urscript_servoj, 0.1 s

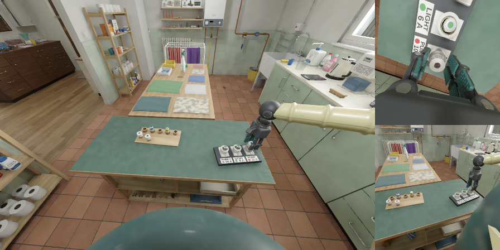R joints 123 64 49 123 -84 -73 -46, 605 -330 87, 0 0 -100, 99 16 0, 44. Torso joints 640. Camera 133 4 645, 73 5 -68, 6 -100 0
servoj([2.1393, 1.1109, 0.8490, 2.1405, -1.4706, -1.2699, -0.8055])
rq_move(154)
set_torso([0.640])

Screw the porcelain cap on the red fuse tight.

servoj([2.1307, 1.1130, 0.8578, 2.1398, -1.4714, -1.2735, -1.2306])
